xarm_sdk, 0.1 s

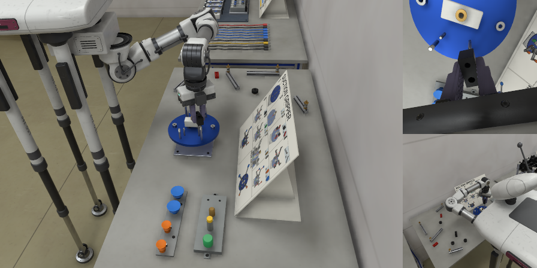R 543 -256 169, 0 0 -100, 92 40 0, 20. Base. Camera 608 -1133 820, -5 77 -63, 100 2 -5
arm.set_servo_cartesian([543.4, -256.0, 169.3, -179.9, -0.1, 113.5])
arm.set_gripper_position(151)
base.move(0.0, 0.0, 0.0)

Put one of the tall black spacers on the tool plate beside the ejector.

arm.set_servo_cartesian([544.3, -256.3, 159.3, -180.2, 0.0, 113.5])
arm.set_gripper_position(1)
base.move(-0.1, 0.1, 0.0)
